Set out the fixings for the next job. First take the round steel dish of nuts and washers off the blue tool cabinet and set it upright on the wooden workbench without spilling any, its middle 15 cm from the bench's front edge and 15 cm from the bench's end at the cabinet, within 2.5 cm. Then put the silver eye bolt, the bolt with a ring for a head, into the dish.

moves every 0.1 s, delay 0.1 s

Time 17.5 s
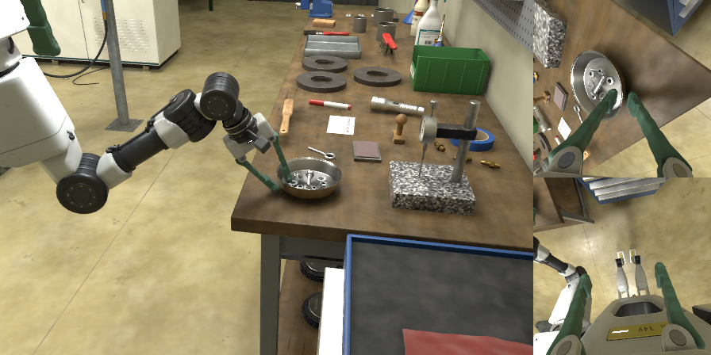C530 R427546392500600500485500401124e404470322 L510642491549586515418551475020e404636477

L493473498497499510506
L499475506496496510500
L506483515494492508507e531482513
L513491524493487505500e524484521
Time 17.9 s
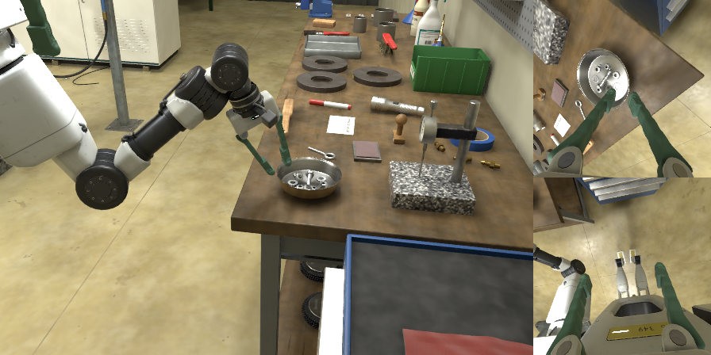C530 R427546391500600500485500401124e404470322 L508632492538592511414539469027e416630473

L517498530493484502504
L518500531493483501500
L518499532493483501504
L519498532493483500500
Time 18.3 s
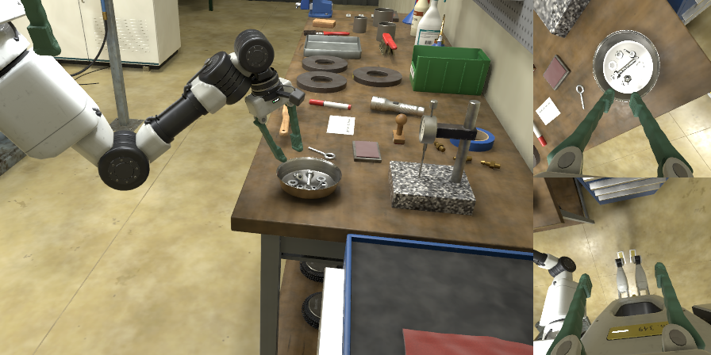C530 R427546392500600500485500401124e404470322 L515630505531595509423531445034e425624481

L520499532493483500505
L520500531493483501500
L519500530493483500504
L518500530494483500500
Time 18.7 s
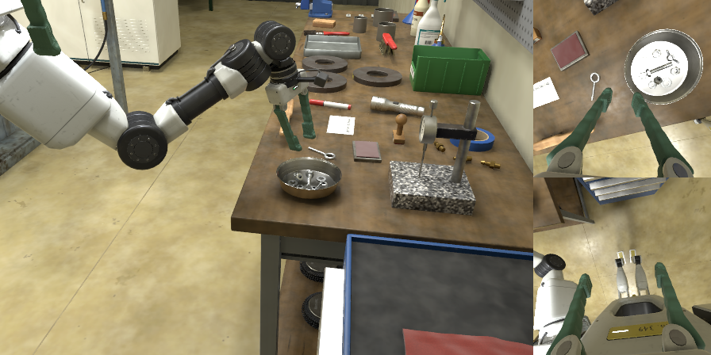C530 R427546392500600500485500401124e404470322 L524630520528596505440522423043e433615487

L517500531494483500504
L517500531493484500500
L517501530493484500503
L515505526494484500500
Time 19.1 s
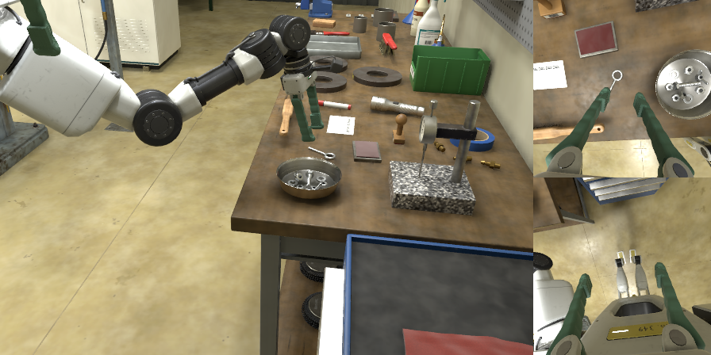C530 R427546392500600500485500401124e404470322 L531630533526596501461512409050e440605494

L512512520495484500500
L508521511495486500500
L503526504496488500500
L501522501497491500500
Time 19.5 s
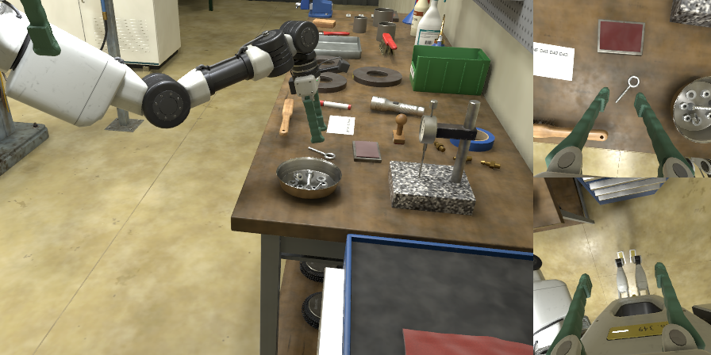C530 R427546392500600500485500401124e404470322 L535636540525597498481503402051e444597499

L501514500498494500500
L500506500
hold
hold
